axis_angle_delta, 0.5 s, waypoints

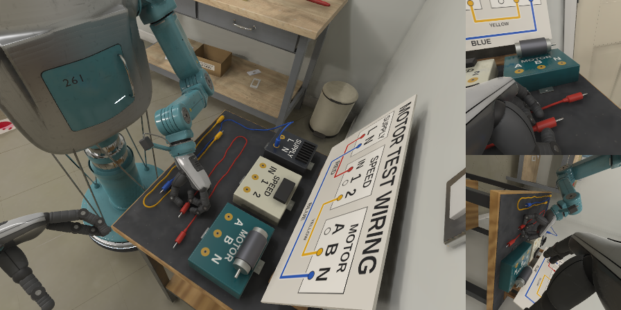R 520 -256 146, 81 30 -50, -35 94 0, 96, tips 15 -12 123, 21 106 124, 4 106 125. L 511 -35 0, 15 -57 -81, -97 -25 0, 10, tips 18 -29 106, 17 -65 108, 6 -44 74. Base. Camera 764 -210 579, -38 51 -77, 75 66 7

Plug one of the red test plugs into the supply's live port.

right position: 0.0 0.0 0.1; rotation: 0.65 0.42 -0.63 0.5; thumb: 0.0 0.0 0.0; index: 0.0 0.0 0.0; middle: 0.0 0.0 0.0
left position: 0.0 0.0 -0.4; rotation: 0.62 -0.65 -0.45 0.2; gripper: 1.1; thumb: 0.0 0.0 0.0; index: 0.0 0.0 0.0; middle: 0.0 0.0 0.0
base: 0.1 0.1 0.0
